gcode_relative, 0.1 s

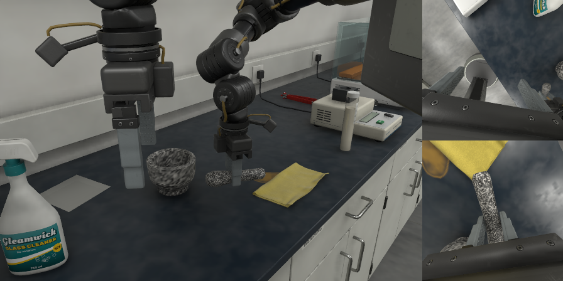R 302 -399 880, 0 0 -100, -25 97 0, 30. L 454 -60 1107, 0 0 -100, 0 -100 0, 110. Camera 381 339 1293, -3 -92 -39, -100 4 -1

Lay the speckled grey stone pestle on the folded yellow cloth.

T1 G91 G1 X-22.5 Y-10.5 Z-0.4 A-0.1 B0.1 C5.8 S0.1
